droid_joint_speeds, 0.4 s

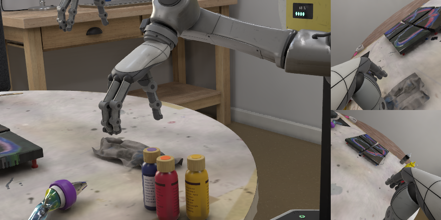R joints 18 88 -5 129 70 -74 47, 548 -439 212, 0 0 -100, 100 0 0, 104, tips 9 -10 133, 25 112 135, 7 113 135, -11 113 131. L joints 61 24 -53 91 29 -91 68, 738 32 79, 0 0 -100, -100 -7 0, 95, tips 9 5 134, 25 -105 137, 6 -108 135, -11 -108 131. Torso joints 590. Camera 1280 832 357, -59 -76 -26, -78 62 -5

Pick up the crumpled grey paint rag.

[0.00, 0.00, 0.00, 0.00, 0.00, 0.00, 0.00, 0.00, 0.000, 0.000, 0.000, 0.000, 0.000, 0.000, 0.000, 0.000, 0.000, 0.000, 0.000, 0.000, -0.01, -0.01, -0.01, -0.01, -0.01, 0.01, 0.00, 0.09, 0.000, 0.000, 0.000, 0.000, 0.000, 0.000, 0.000, 0.003, 0.002, 0.000, 0.000, 0.000, 0.000]
